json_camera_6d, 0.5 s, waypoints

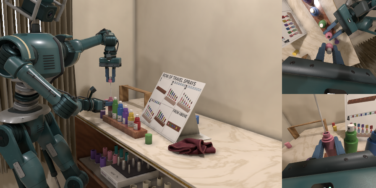R -162 48 1745, 77 -4 64, 64 15 -76, 31. L -165 -76 1720, -1 98 21, -97 -6 23, 22. Base. Camera 497, 0 -98 -20
{"right": {"position": [-0.162, 0.048, 1.745], "rotation": [0.060, -0.988, -0.142, 0.637, 0.148, -0.757], "gripper": 0.031}, "left": {"position": [-0.165, -0.076, 1.720], "rotation": [-0.236, 0.207, -0.949, -0.972, -0.058, 0.229], "gripper": 0.022}, "base": [0.000, 0.000, 0.000]}

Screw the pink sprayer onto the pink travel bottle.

{"right": {"position": [-0.162, 0.048, 1.745], "rotation": [0.061, -0.988, -0.142, 0.636, 0.148, -0.757], "gripper": 0.001}, "left": {"position": [-0.164, -0.005, 1.734], "rotation": [-0.236, 0.204, -0.950, -0.972, -0.060, 0.229], "gripper": 0.000}, "base": [0.000, 0.000, 0.000]}
